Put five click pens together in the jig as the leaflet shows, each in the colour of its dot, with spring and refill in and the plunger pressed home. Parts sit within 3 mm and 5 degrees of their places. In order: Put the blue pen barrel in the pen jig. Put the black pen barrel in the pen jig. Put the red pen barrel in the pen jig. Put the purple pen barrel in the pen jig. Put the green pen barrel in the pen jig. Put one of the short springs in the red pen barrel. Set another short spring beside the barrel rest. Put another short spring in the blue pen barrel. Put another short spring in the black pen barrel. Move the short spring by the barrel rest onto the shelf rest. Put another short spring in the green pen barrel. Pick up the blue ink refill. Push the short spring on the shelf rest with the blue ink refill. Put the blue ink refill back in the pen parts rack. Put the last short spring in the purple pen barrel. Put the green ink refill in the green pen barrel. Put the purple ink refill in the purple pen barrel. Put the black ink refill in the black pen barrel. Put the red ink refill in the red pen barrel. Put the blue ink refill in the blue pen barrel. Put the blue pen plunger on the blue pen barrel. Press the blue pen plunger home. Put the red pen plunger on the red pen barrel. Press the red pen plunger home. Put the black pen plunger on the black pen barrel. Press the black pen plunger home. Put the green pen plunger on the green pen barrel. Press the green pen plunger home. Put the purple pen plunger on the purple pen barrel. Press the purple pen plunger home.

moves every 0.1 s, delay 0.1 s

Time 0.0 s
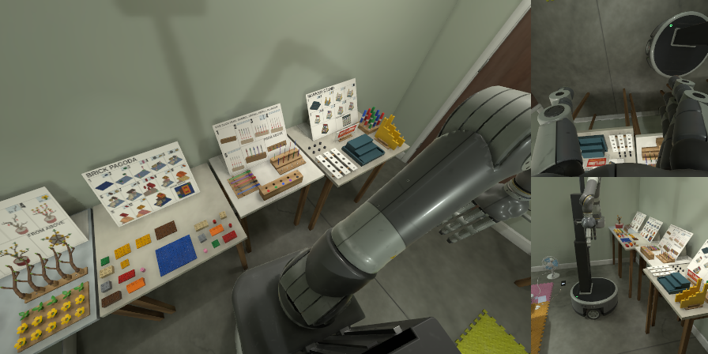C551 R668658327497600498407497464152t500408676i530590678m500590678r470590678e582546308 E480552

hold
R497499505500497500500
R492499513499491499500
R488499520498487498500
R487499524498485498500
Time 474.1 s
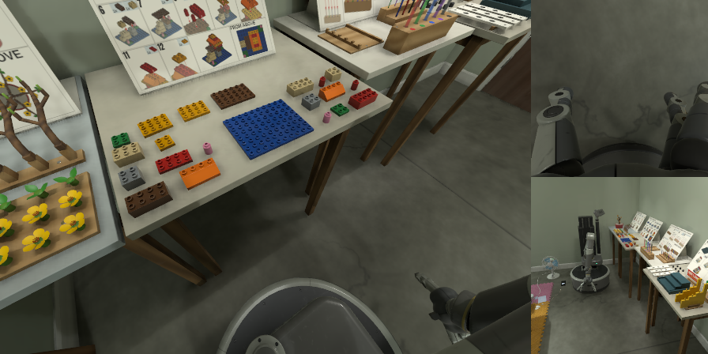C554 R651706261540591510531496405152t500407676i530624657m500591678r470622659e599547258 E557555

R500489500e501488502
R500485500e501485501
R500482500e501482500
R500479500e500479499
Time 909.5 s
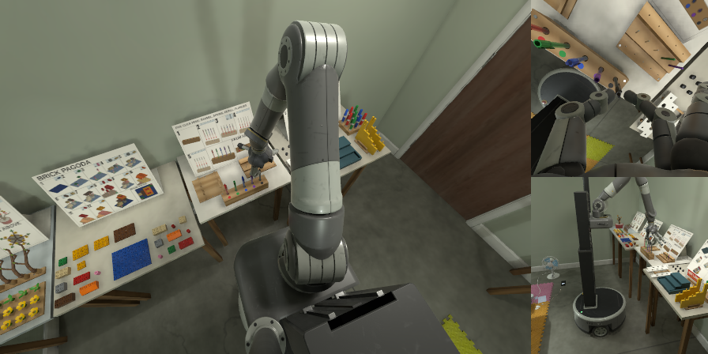C558 R493706394500599516546486588013t500481676i530625657m500518678r470623659e520549346 E480558

hold
hold
hold
hold
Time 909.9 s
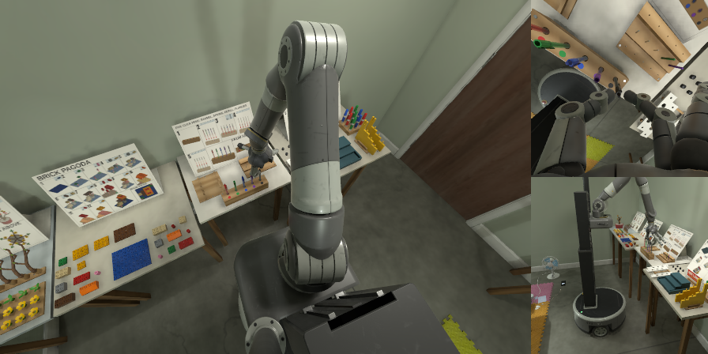C558 R493706394500599516546486588013t500481676i530625657m500518678r470623659e521549346 E480558

hold
R500494500
R500488502
R501484508
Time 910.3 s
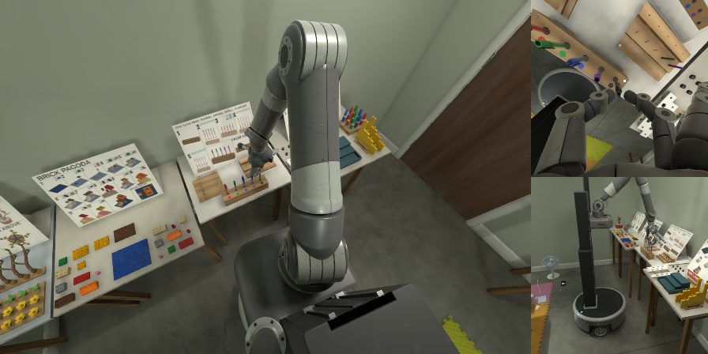C558 R493706394500599516546486588013t500481676i530625657m500518678r470623659e521549345 E480558

R501485515
R503492523499500500500
R504500529499500501500
R505503531499500501500e516517515
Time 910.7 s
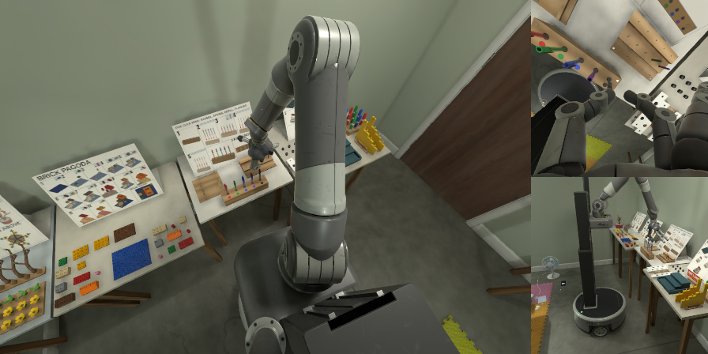C557 R494699400500599515546486588013t500481676i530625657m500518678r470623659e525548345 E480558

R504503530
R504505529
R503507528500500500500
R502513527
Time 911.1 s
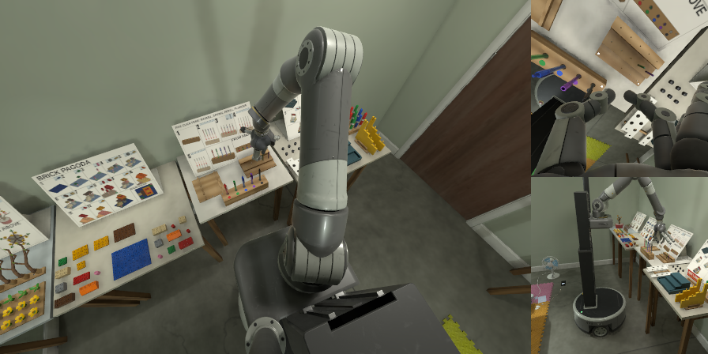C557 R496701413499599514546488588013t500481676i530625657m500518678r470623659e530555351 E480558

R501519525500500501500
R501521521
R502521519
R502522517
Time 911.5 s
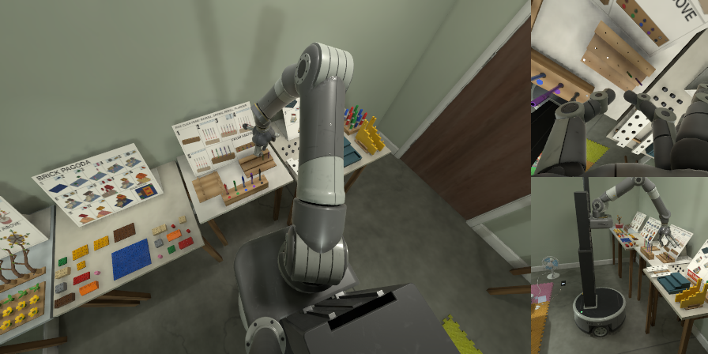C558 R496708424498599513546489588013t500481676i530625657m500518678r470623659e531565358 E480558

R502522514
R501520511
R500517509
R500514506
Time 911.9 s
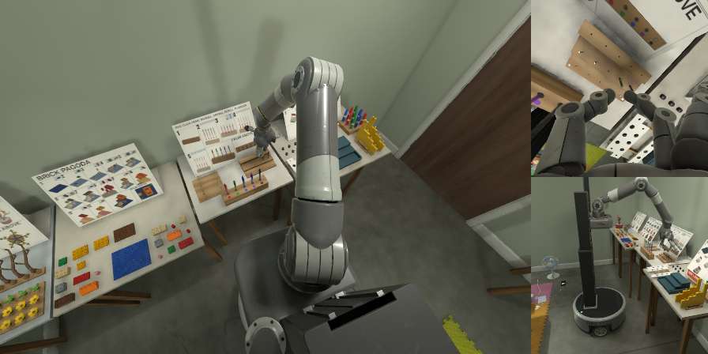C558 R497716430498599513546489588013t500481676i530625657m500518678r470623659e530575363 E480558

R501511503
R501506501
hold
hold
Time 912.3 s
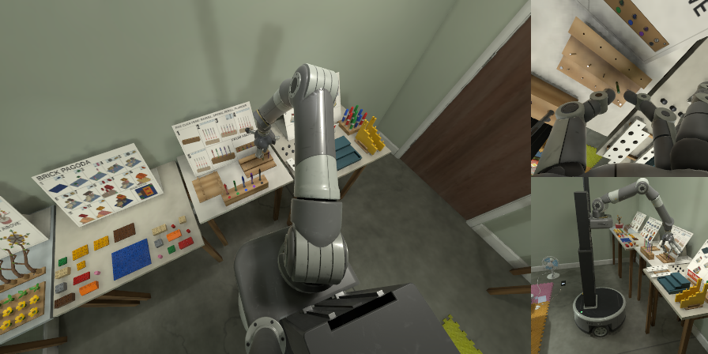C558 R497722432498599513546489588013t500481676i530625657m500518678r470623659e530579365 E480558

hold
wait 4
R499503500e502504502
R498507500
R498509500
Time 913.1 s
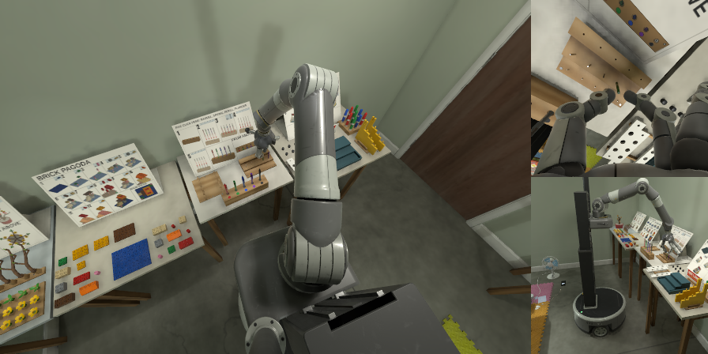C558 R497723432498599514546489588013t500481676i530625657m500518678r470623659e530580366 E480558

R499508500
R499506500
R500504500
hold
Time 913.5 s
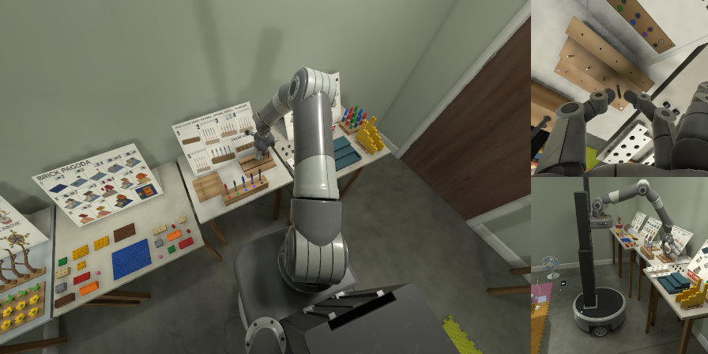C558 R496726432498599514546489588013t500481676i530625657m500518678r470623659e529582367 E480558

hold
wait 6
R500500499
R501500499
hold
